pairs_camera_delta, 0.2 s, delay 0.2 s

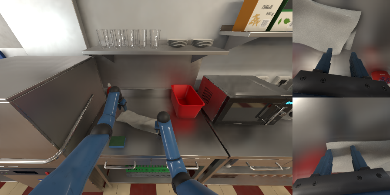R 113 259 755, 5 63 78, -99 -8 13, 47. L -211 102 880, 8 67 74, -95 -17 26, 47. Camera 664, 0 -82 -58

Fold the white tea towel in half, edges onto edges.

R: position x=+0 y=+2 z=+1 rotation rx=-0.1 ry=-0.1 rz=+0.0 grip=+1 | L: position x=+3 y=-1 z=-1 rotation rx=-1.4 ry=-2.5 rz=-0.5
